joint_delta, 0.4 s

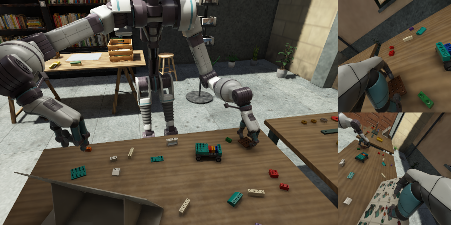R joints 74 55 -61 70 103 -70 -52, 766 -428 319, 0 0 -100, 52 86 0, 26, tips 22 26 153, 22 90 155, 9 54 92. L joints 9 22 0 103 14 -68 14, 609 364 27, 0 0 -100, -99 -16 0, 32, tips 23 -22 140, 24 -94 141, 9 -54 86. Torso joints 568. Base. Camera 1313 -267 723, -83 23 -52, 27 96 -1

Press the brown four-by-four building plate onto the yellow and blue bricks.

R499500500500500500500499t500500500i500500500m500500499 L507506502525508469500486t500495498i501505498m500499497 B500500500
